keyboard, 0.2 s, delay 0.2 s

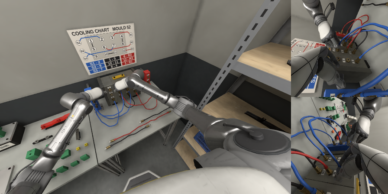R -207 528 580, -31 77 55, -89 -3 -45, 0, tips 18 40 121, 19 61 122, 7 48 68, -11 46 60. L -336 516 501, -28 75 60, -78 19 -60, 11, tips 16 -31 122, 18 -71 124, 7 -47 80, -11 -43 71. Base. Camera 714, 0 72 69, 100 0 0

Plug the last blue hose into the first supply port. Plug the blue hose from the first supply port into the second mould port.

R> d1 s2
